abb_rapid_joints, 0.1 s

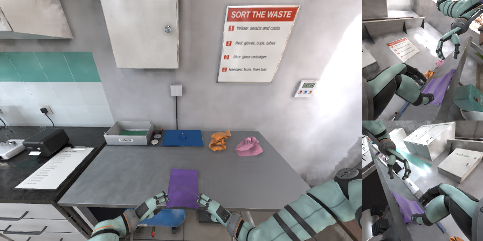R joints 73 54 -125 126 100 74 -70, 358 -74 57, 47 49 -74, 52 53 68, 32, tips 12 17 105, 18 61 105, 4 62 105. L joints -3 39 -33 125 39 -19 0, 362 83 59, 47 -49 -73, -51 53 -68, 31, tips 12 -17 104, 18 -61 105, 3 -61 105. Torso joints 332. Base. Head 1 27. Camera 108 3 598, 87 2 -50, 2 -100 0
T_ROB_R: MoveAbsJ [72.6,54.2,-124.7,126.5,99.6,73.5,-70.0], vmax, fine, tool0;
T_ROB_R: g_MoveTo 31.5;
T_ROB_R: Set_thumb [12.5,17.5,104.6];
T_ROB_R: Set_index [17.8,61.5,105.2];
T_ROB_R: Set_middle [3.5,61.7,105.4];
T_ROB_L: MoveAbsJ [-2.6,39.5,-32.7,125.5,38.9,-18.9,-0.2], vmax, fine, tool0;
T_ROB_L: g_MoveTo 31.5;
T_ROB_L: Set_thumb [12.4,-17.2,104.3];
T_ROB_L: Set_index [18.0,-61.2,105.1];
T_ROB_L: Set_middle [3.3,-61.4,105.1];
Set_torso [332.5];
Set_base [0.0,0.0,0.0];
Set_head [1.4,27.1];

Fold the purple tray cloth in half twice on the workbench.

T_ROB_R: MoveAbsJ [72.5,54.1,-124.5,126.3,98.7,73.2,-68.8], vmax, fine, tool0;
T_ROB_R: Set_thumb [12.6,17.1,104.6];
T_ROB_R: Set_index [17.8,61.6,105.2];
T_ROB_R: Set_middle [3.6,60.9,105.4];
T_ROB_L: MoveAbsJ [-2.6,39.5,-32.7,125.4,38.9,-18.8,-0.2], vmax, fine, tool0;
T_ROB_L: g_MoveTo 31.8;
T_ROB_L: Set_thumb [12.6,-17.2,104.3];
T_ROB_L: Set_index [17.9,-60.7,105.0];
T_ROB_L: Set_middle [3.4,-60.9,105.1];
Set_base [-0.1,0.0,0.0];
Set_head [1.5,27.2];
